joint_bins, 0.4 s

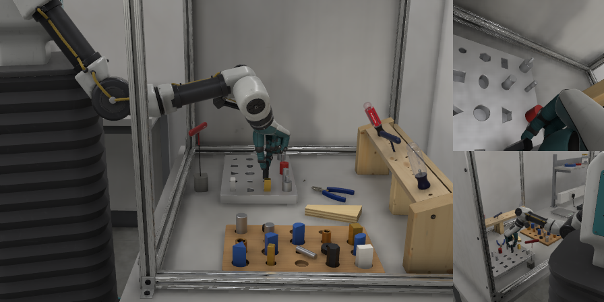R joints 26 9 75 35 -75 -48, 551 -222 855, 0 0 -100, 71 71 0, 3, tips 15 34 124, 16 59 125, 7 45 63, -10 43 56, -22 42 51. Torso joints 439. Base. Camera 170 -1442 1315, 21 92 -32, 97 -22 -1

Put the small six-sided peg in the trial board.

129 129 124 131 130 126 0 128 128 128 128 128 128 128 128 128 128 128 128 128 128 128 128 128 128 128
